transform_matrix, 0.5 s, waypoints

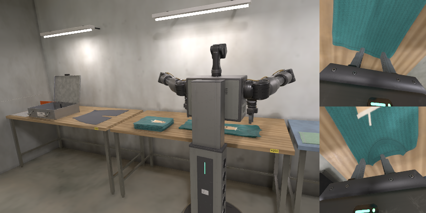R 447 -165 109, -1 0 -100, 100 -9 -1, 44. L 433 383 110, -2 0 -100, -98 -21 2, 48. Base. Camera -1283 -412 646, 82 53 -23, 53 -84 -6
right matrix: 0.087 0.996 -0.015 0.447 0.996 -0.087 -0.002 -0.165 -0.003 -0.015 -1.000 0.109; gripper: 0.044
left matrix: 0.208 -0.978 -0.017 0.433 -0.978 -0.208 0.004 0.383 -0.007 0.016 -1.000 0.110; gripper: 0.048
base: 0.000 0.000 0.000

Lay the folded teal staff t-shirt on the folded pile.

right matrix: 0.439 0.899 -0.006 0.429 0.899 -0.439 0.000 -0.093 -0.003 -0.006 -1.000 0.112; gripper: 0.053
left matrix: 0.545 -0.838 -0.016 0.469 -0.838 -0.545 0.000 0.316 -0.009 0.014 -1.000 0.112; gripper: 0.053
